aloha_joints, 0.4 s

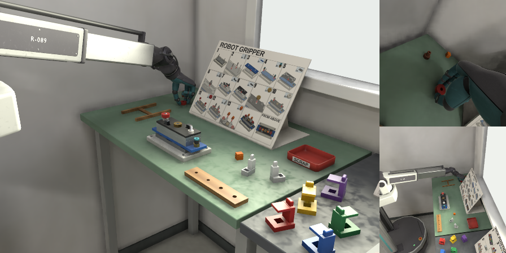R joints -4 75 304 -18 -41 31, 917 32 16, 0 0 -100, 96 -29 0, 20, tips 16 29 122, 23 64 123, 6 65 123, -8 31 76, -17 31 67. Torso joints 708. Base. Camera -317 -879 529, 75 54 -38, 58 -81 0
[-0.064, 1.311, 0.304, -0.321, -0.719, 0.534, 0.22, 0.016, 0.029, 0.122, 0.023, 0.064, 0.123, 0.006, 0.065, 0.123, -0.008, 0.031, 0.076, -0.017, 0.031, 0.067, 0.708, 0.000, 0.000, 0.000]

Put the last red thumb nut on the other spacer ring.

[-0.065, 1.338, 0.297, -0.312, -0.745, 0.522, 0.05, 0.016, 0.043, 0.118, 0.023, 0.058, 0.121, 0.006, 0.057, 0.120, -0.008, 0.029, 0.070, -0.016, 0.030, 0.061, 0.708, 0.000, 0.000, 0.000]
